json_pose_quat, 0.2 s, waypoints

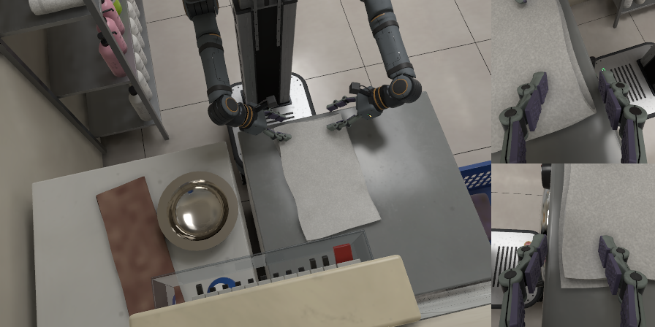R 338 -45 23, 5 70 -71, 100 0 7, 56. L 341 110 27, -16 -72 -67, -96 27 -7, 56. Camera 867 -202 1196, -35 2 -94, 21 98 -6
{"right": {"position": [0.338, -0.045, 0.023], "rotation": [0.246, -0.644, -0.663, -0.293], "gripper": 0.056}, "left": {"position": [0.341, 0.110, 0.027], "rotation": [0.304, 0.540, -0.737, 0.269], "gripper": 0.056}}

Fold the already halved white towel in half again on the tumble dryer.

{"right": {"position": [0.337, -0.045, 0.022], "rotation": [0.246, -0.645, -0.662, -0.291]}, "left": {"position": [0.338, 0.103, 0.031], "rotation": [0.265, 0.609, -0.691, 0.286]}}
